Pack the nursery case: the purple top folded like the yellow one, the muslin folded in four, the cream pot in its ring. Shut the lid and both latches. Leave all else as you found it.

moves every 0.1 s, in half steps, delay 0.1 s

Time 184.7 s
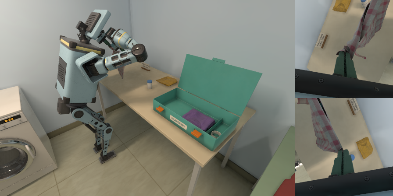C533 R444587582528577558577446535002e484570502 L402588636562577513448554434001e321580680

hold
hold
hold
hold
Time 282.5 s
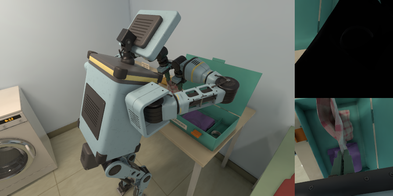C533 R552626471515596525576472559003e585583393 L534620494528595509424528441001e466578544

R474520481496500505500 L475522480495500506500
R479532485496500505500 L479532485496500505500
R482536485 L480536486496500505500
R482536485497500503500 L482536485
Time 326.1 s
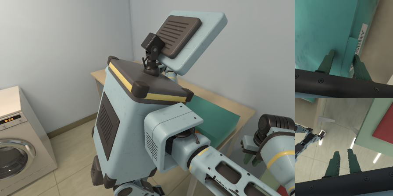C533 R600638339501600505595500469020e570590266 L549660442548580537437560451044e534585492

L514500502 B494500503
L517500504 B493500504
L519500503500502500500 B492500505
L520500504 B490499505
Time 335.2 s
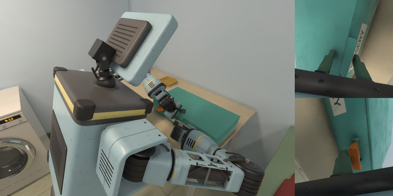C533 R569668405560564547551423540000e571613313 L549661442548579538437561452045e475583471

R506480502
R503482500
R502482501
R506478505
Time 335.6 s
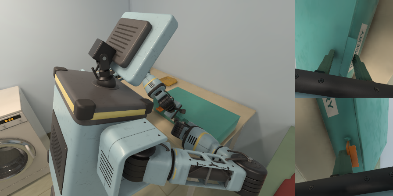C533 R570664405561564547551423539000e572611313 L549661442548579538437561452045e476583471

R511476509
R509482508 L500508500
hold
hold
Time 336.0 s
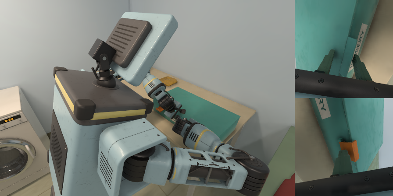C533 R571660406561564547551423539000e572609313 L549661442548579538437561452045e476583471

hold
hold
R500502500
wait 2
R491500495 L497502497
R480496486 L492492494
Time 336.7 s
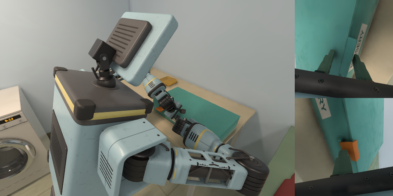C533 R570660405561564547551423540000e572609313 L549661441548580537437561452044e475583471

R477488478499502502500 L482478487
R476478475496502505500e504482493 L472464484
R476474475495500506500 L467460483
R479478478496500505500 L472464484
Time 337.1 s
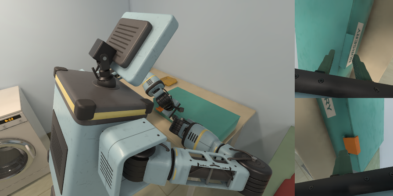C533 R565656401559567545553426541000e573607311 L544654439548580537437560452044e473578473

R489488485497500503500 L483480489
hold
hold
hold
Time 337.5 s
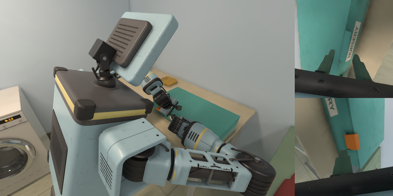C533 R564655399558568545554427542000e573606310 L542651437547580537436560452044e473576473

L500500500
hold
R499494494497500503540 L489502504501500498460
R499480486494500508540 L467506512504500495460
R497470479490500512540 L451510519505500494460e475496524
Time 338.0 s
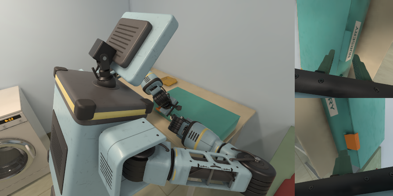C533 R563654398557570544555428543009e573604309 L540652438548579538437561452044e471577475

R496468476488500514540 L448510519505500491500e474496522
R499470476490500512540 L448510519505500491500
R501468477491500514535 L448510519505500494500
R499474479491500514500 L450518523505500494466
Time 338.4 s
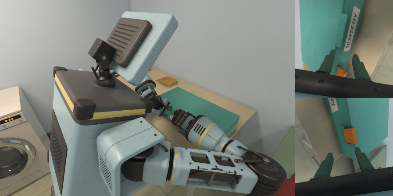C533 R563646392548579537563439548074e573598304 L527654443553574541441567455020e465577480

R503476481492500509500 L454520530505500494500
R507480482494500508500 L458526535505500494500
R508480484494500508500 L459526536505500494500
R507482485494500508500 L461526535505500494500
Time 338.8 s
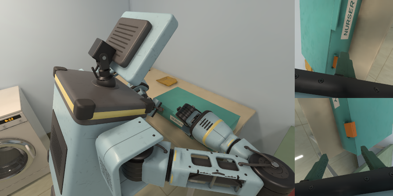C533 R564641389543584534566445551080e573594300 L518658449557570543444571457000e457581486

R506482484495502506500 L461524535505500494500e459530528
R506480484495502506500 L459526536505500494500e445548532
R506480484494500508500 L458526535505500494500e431562533
R506482487 L469518528504500495500e440552523
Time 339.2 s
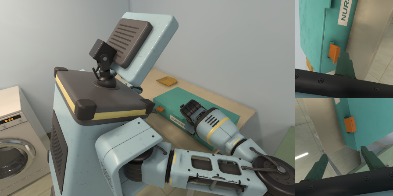C533 R565637385539587530569451553080e572591296 L509664457560566545448575460000e445591493

R502494494497500503500 L484510513e470528508
R501500498
hold
hold
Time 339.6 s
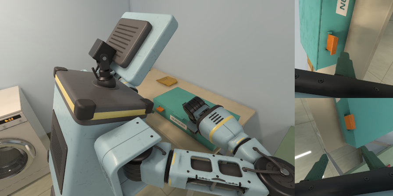C533 R566636384537588528570453554080e572590296 L506666459561565546449576461000e441594494

hold
hold
R500498500
hold
hold
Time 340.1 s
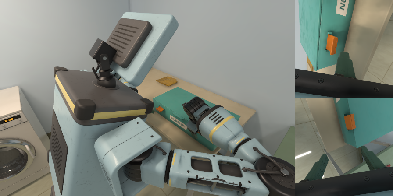C533 R565636384537588528570453554080e572590296 L506666459561565546449576461000e441594494

hold
L510506503
L519510505501498498500
L520512507
L520512507
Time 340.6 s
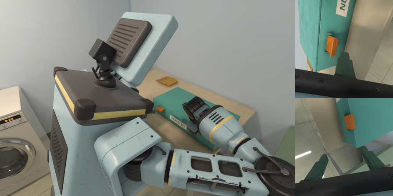C533 R565636384537588528570453554080e572590296 L509667460561564547450577461000e443595494

L521516509
L520518514
L518520515e498516499
L518520515e492526501
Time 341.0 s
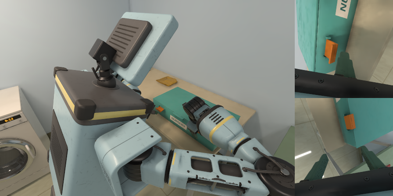C533 R565636384537588528570453554080e572590296 L513671462561564547450577461000e444598493

L518520515e494522501
L517516514e503510497
L511500509e500498500
L505482504
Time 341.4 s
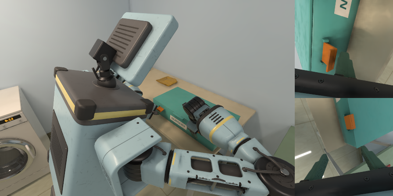C533 R565635384537588528570453554080e572590296 L517674465561564547450577461000e443600493

L502474501
L502472501
L503474503
L503478503
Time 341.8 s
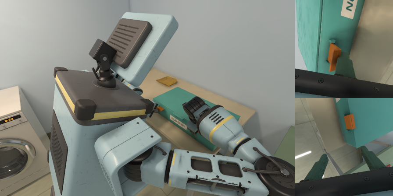C533 R565635384537588528570453554080e572590296 L517669466561564547449577461000e442597494

L502482501
L500482500
L502484501
L505484504
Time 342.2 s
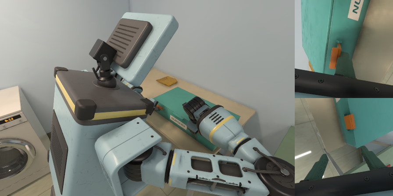C533 R565635384537588528570453554080e572590296 L518665466561564547450577461000e441595494

L509484505
L507486504
L503490503
L502496501
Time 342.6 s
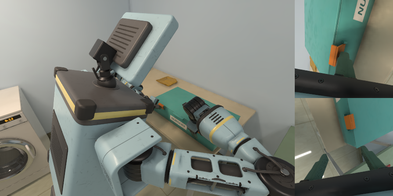C533 R565636384537588528570453554080e572590296 L519662467561564547449577461000e441593495

hold
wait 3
L500502500
hold
L500502500
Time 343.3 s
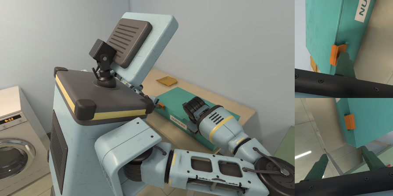C533 R565636384537588528570453554080e572590296 L519662467561564547450577461000e441593494

hold
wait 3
L504496501
L506494502500500503500
L505494504
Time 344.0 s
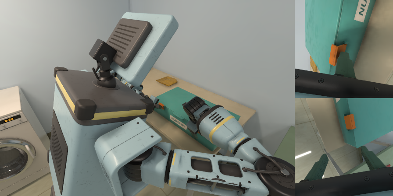C533 R565636384537588528570453554080e572590296 L520662467561564547449577461000e441593494

L505494504
L505496504e504490498
L505498504
L505498504
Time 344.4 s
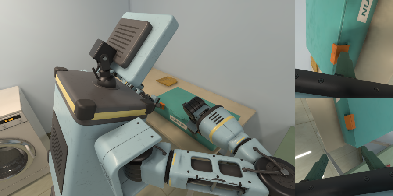C533 R565635384537588528570453554080e572590296 L521661468560564547449576461000e442591494

L503498503
hold
hold
L486494491500502497500
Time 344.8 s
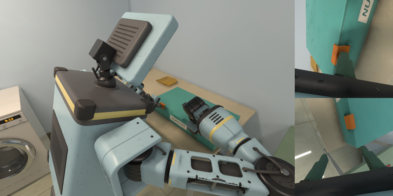C533 R565636384537588528570453554080e572590296 L521661468560565547448576461000e442591494

L473490480
L468488479499500502500
L472482484496500505500
R500500500 L472478487494500508500
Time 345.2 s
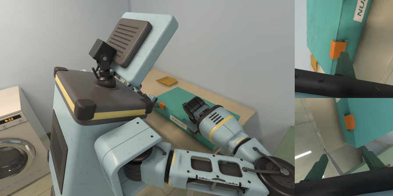C533 R565636384537588528570453554080e572590296 L515657464560566545448575460000e439590495

L475480487494500508500
L484486492
L494496498
hold
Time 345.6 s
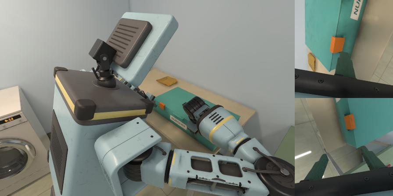C533 R565635384537588528570453554080e572590296 L511654462558569543445572458000e436588496

hold
L489482504495500509540e485474503
L475462508489500517540e465452505
L470454508486500520540e458446504
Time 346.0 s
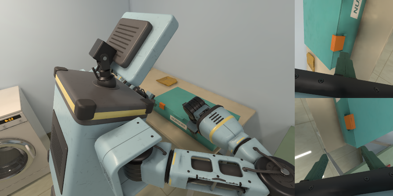C533 R566635384537588529570453554080e572590296 L509650463553574541441567455013e433583496

L467458509486500520540
L470458514487500518540
L473458519487498515538
L474460522488498514500
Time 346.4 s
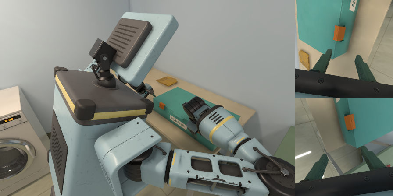C533 R565635384537588528570453554080e572590296 L501640467541585532432552448078e422574497

L475462521490500512500
L484478513494500508500
hold
hold
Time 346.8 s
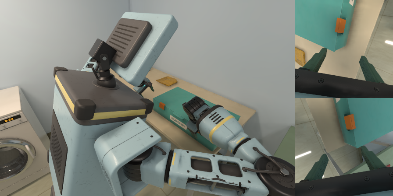C533 R565635384537588528570453554080e572590296 L498636469537588529430547446080e416572497

R500500500
L500500500
hold
hold
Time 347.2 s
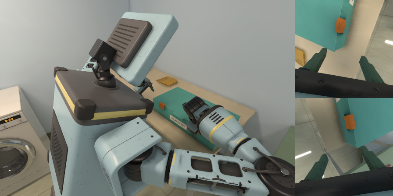C533 R565635384537588528570453554080e572590296 L498636469537588529430547446080e416572497

hold
hold
hold
hold
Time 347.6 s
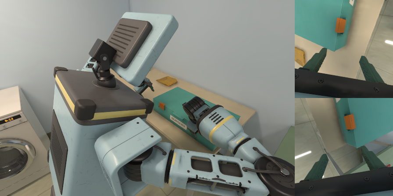C533 R565635384537588528570453554080e572590296 L499636469537588529430547446080e416572497

done
